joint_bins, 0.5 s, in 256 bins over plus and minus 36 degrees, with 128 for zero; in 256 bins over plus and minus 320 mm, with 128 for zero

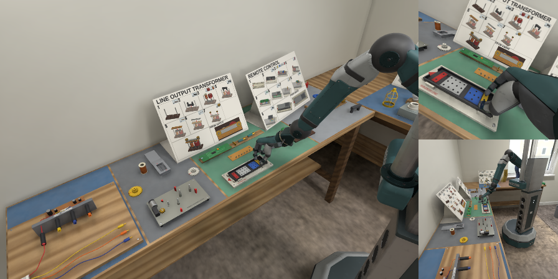R joints -90 52 102 -16 30, 29 617 34, -30 14 -94, 40 91 1, 8, tips 15 31 124, 15 65 125, 6 43 67. Torso joints 646. Base. Camera -740 311 785, 64 47 -61, 55 -84 -6

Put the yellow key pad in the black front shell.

128 128 128 128 128 36 128 125 129 128 130 128 128 128 129 128 128 128 128
